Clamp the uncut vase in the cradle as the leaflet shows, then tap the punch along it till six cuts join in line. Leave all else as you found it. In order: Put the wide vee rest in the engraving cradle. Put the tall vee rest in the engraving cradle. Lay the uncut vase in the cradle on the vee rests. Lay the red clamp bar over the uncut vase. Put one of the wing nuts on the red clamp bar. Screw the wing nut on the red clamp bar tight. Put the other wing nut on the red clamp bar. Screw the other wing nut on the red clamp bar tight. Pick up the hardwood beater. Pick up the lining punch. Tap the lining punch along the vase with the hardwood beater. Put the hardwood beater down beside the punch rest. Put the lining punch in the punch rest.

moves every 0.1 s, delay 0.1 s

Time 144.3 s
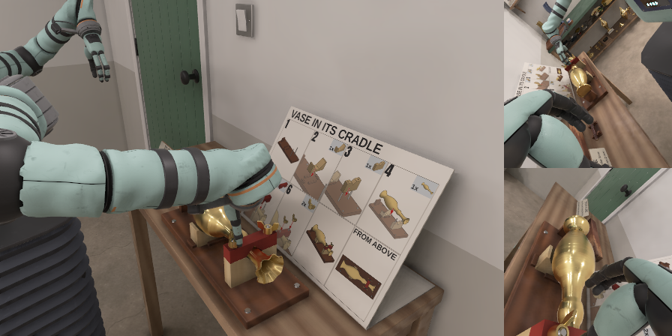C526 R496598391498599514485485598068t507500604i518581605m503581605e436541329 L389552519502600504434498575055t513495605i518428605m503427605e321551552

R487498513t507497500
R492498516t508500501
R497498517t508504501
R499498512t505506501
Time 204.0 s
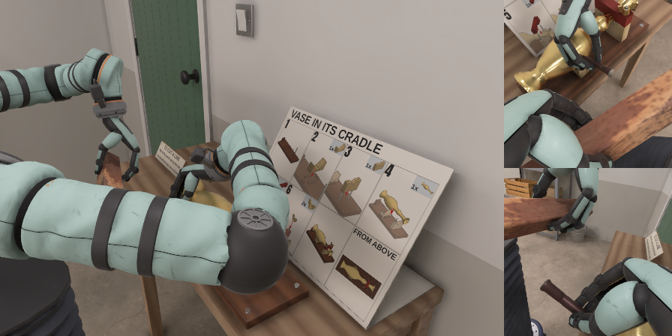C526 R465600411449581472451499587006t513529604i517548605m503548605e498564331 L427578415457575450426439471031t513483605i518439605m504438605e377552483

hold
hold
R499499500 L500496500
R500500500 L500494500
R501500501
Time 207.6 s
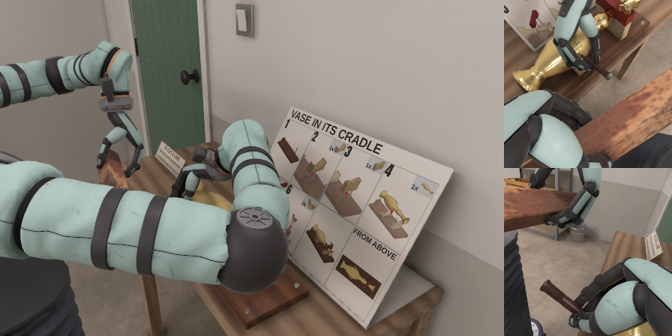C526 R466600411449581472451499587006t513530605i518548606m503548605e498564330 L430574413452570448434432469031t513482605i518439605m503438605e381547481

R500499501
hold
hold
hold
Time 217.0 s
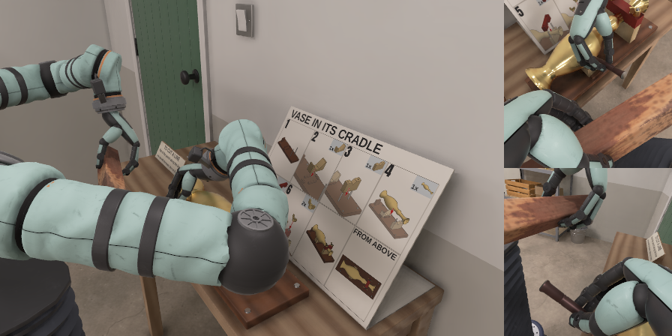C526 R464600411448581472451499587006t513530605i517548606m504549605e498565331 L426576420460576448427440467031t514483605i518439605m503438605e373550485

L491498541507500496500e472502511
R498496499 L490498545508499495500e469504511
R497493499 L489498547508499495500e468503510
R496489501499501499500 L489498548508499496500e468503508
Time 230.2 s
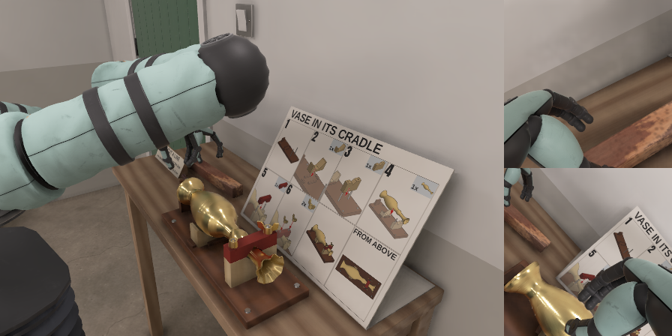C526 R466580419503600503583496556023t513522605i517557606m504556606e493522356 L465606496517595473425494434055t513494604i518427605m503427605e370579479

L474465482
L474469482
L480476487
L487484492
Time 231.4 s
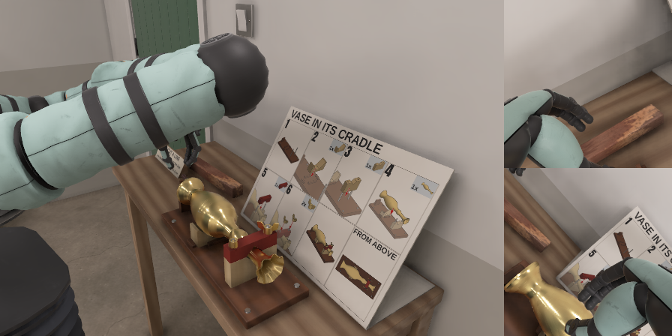C526 R465580419503600503583496556023t513522605i517557606m504556606e493522356 L451587487517595472425494434055t513494604i518427605m503427605e358573486

hold
hold
hold
hold
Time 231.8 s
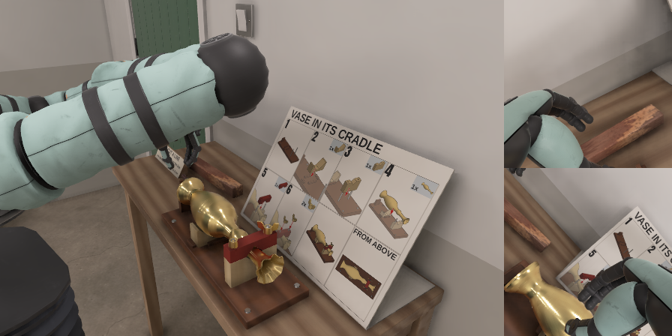C526 R465580419503600503583496556023t513522605i517557606m504556606e493522356 L451587487517595472425494434055t513494604i518427605m503427605e358573486

done
